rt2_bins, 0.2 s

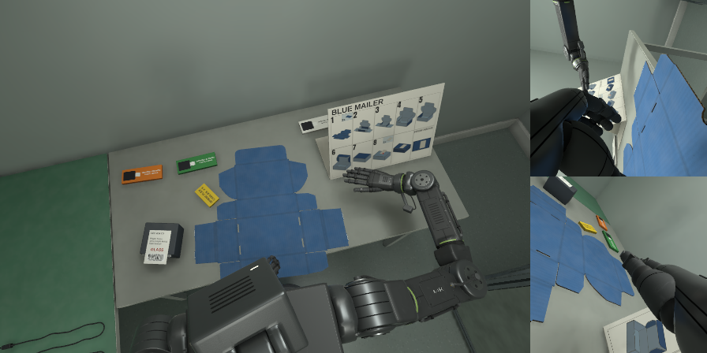R 427 -405 918, 15 27 -95, 48 82 31, 25, tips 47 87 63, 22 120 81, 3 129 85, -15 121 82, -33 101 74. L 232 -19 898, 65 -16 -74, -8 96 -28, 70, tips 13 2 104, 18 -81 106, 3 -80 105, -10 -81 102, -23 -80 90. Base. Camera 90 -31 1947, 40 -4 -92, -17 -98 -3

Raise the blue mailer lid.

0 131 131 117 128 128 131 176 128 128 128 128 128 128 128 128 128 128 128 128 128 128 128 121 115 107 154 109 119 34 128 128 128 128 128 128 128 128 128 128 128 128 128 128 128 128 128 128
